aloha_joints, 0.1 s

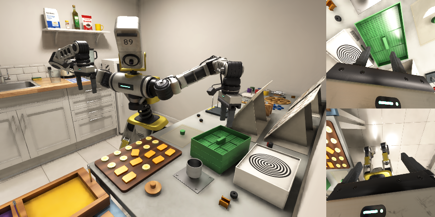R joints 121 38 -78 119 -52 103 -91, 281 -111 261, 0 0 -100, 0 -100 0, 110. L joints 59 140 -60 107 -65 92 -79, 117 572 188, 0 0 -100, -79 -61 0, 56. Torso joints 355. Base. Camera 809 716 486, -78 -51 -35, -55 83 0
[1.029, 2.449, -1.041, 1.861, -1.134, 1.598, -1.383, 0.51, 2.120, 0.656, -1.359, 2.077, -0.907, 1.801, -1.592, 1.00, 0.355, 0.000, 0.000, 0.000]

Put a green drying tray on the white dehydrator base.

[1.070, 2.454, -1.080, 1.897, -1.163, 1.587, -1.223, 0.48, 2.120, 0.657, -1.358, 2.077, -0.906, 1.802, -1.593, 1.00, 0.355, 0.000, 0.000, 0.000]
